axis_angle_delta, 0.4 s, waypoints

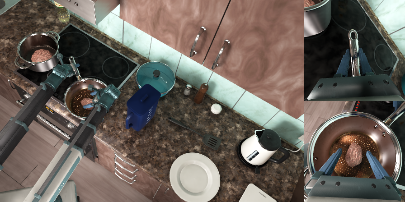R 598 -411 60, 33 51 -79, 84 -54 0, 80. L 826 -357 79, 64 -27 -72, 13 -88 45, 26. Camera -224 -445 1510, 46 -19 -87, -20 -97 10

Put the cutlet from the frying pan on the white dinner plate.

right position: 0.2 -0.1 -1.9; rotation: -0.84 0.54 0.09 8.1
left position: 0.0 0.0 0.0; rotation: 0.52 0.78 0.35 0.1; gripper: 0.0
